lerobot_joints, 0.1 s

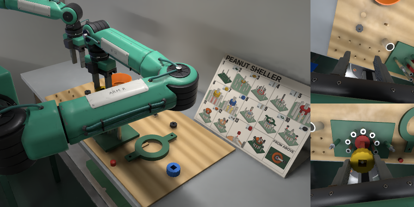R joints 94 25 -84 111 -84 96 -97, 489 -33 196, 0 0 -100, 5 -100 0, 50. L joints 117 44 -116 105 107 -79 56, 568 223 190, 0 -1 -100, 1 -100 1, 51. Torso joints 624. Camera -71 -777 723, 63 55 -54, 66 -75 1
{"right_j1.pos": 94.3, "right_j2.pos": 24.8, "right_j3.pos": -83.7, "right_j4.pos": 110.5, "right_j5.pos": -83.7, "right_j6.pos": 96.2, "right_j7.pos": -96.8, "right_grip.pos": 46, "left_j1.pos": 117.3, "left_j2.pos": 43.7, "left_j3.pos": -115.9, "left_j4.pos": 105.4, "left_j5.pos": 107.5, "left_j6.pos": -78.8, "left_j7.pos": 55.9, "left_grip.pos": 46, "t1.pos": 623.9}

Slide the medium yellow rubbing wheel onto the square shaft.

{"right_j1.pos": 93.8, "right_j2.pos": 24.8, "right_j3.pos": -84.0, "right_j4.pos": 110.6, "right_j5.pos": -84.2, "right_j6.pos": 95.9, "right_j7.pos": -96.8, "right_grip.pos": 41, "left_j1.pos": 117.3, "left_j2.pos": 43.7, "left_j3.pos": -115.9, "left_j4.pos": 105.4, "left_j5.pos": 107.5, "left_j6.pos": -78.8, "left_j7.pos": 55.9, "left_grip.pos": 46, "t1.pos": 623.9}
